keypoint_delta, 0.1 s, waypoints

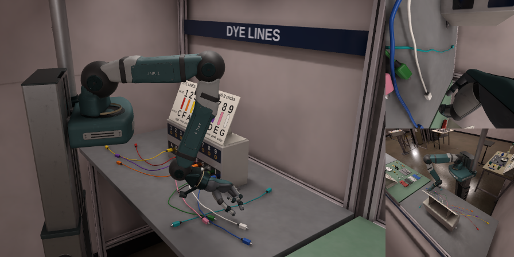R 141 668 1055, 54 63 -56, 75 -5 66, 14, tips 15 26 124, 16 67 126, 6 43 74. Base. Camera 737, 0 34 94, 100 1 0

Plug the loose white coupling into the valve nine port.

R504511493503500502502500503t500500500i500500500m500500500 B500500500
